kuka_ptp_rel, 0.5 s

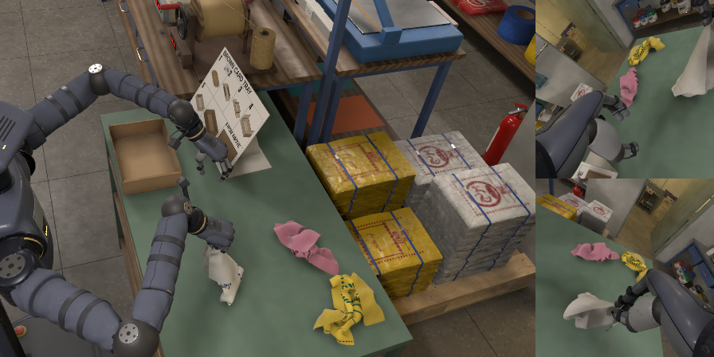R joints 102 53 -83 115 68 -85 76, 546 -203 1085, 4 11 -99, 98 -22 1, 0, tips 17 34 125, 24 49 125, 7 46 125, -10 43 56, -22 42 51. L joints 104 31 -92 88 87 -62 25, 612 55 1079, 0 0 -100, -82 58 0, 46, tips 15 -16 124, 23 -77 125, 6 -77 125, -10 -40 66, -22 -39 59. Torso joints 664. Base. Camera 226 -1037 2270, 33 62 -72, 93 -36 11

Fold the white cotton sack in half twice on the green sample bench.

R: PTP_REL {A1 6.44, A2 -5.67, A3 2.99, A4 -4.80, A5 9.07, A6 -4.29, A7 -14.09}
L: PTP_REL {A1 2.21, A2 17.95, A3 -0.70, A4 15.16, A5 -0.03, A6 -1.69, A7 1.08}
L: GRIP(46.1)
SET_torso({t1 -1.4})
